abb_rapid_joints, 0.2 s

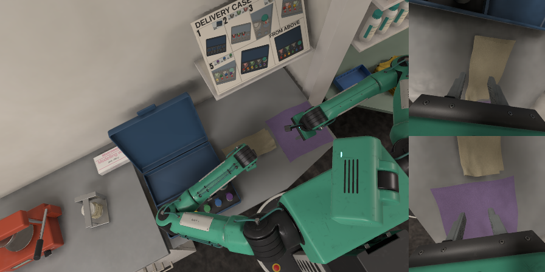R joints 72 45 -98 133 -126 76 2, 413 -119 89, 20 14 -97, 98 0 21, 46. L joints 45 45 -70 135 46 -91 -11, 409 134 90, 24 -14 -96, 97 0 24, 46. Torso joints 732. Base. Camera 56 321 1365, 39 -5 -92, -43 -89 -14
T_ROB_R: MoveAbsJ [72.3,45.0,-98.4,133.3,-126.1,75.9,2.1], vmax, fine, tool0;
T_ROB_R: g_MoveTo 46.0;
T_ROB_L: MoveAbsJ [45.5,44.7,-70.0,135.2,46.3,-91.3,-10.9], vmax, fine, tool0;
T_ROB_L: g_MoveTo 45.6;
Set_torso [732.3];
Set_base [0.0,0.0,0.0];

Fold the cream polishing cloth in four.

T_ROB_R: MoveAbsJ [72.3,44.2,-98.4,133.2,-126.0,76.4,2.6], vmax, fine, tool0;
T_ROB_L: MoveAbsJ [45.3,45.5,-69.9,135.4,46.4,-90.6,-11.3], vmax, fine, tool0;
Set_base [-1.1,-41.9,-0.2];
